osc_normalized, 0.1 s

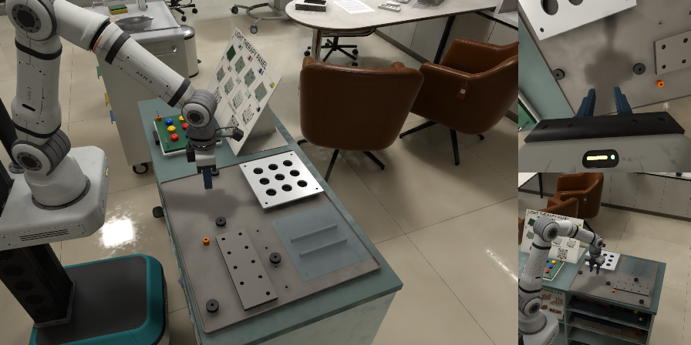R 490 -165 95, 0 0 -100, -4 -100 0, 34. Base. Camera 452 -918 781, 18 73 -66, 97 -22 1

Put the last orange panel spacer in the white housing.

[-0.029, -0.152, -0.013, -0.002, -0.004, 0.034, 0.38, 0.000, 0.000, 0.000]
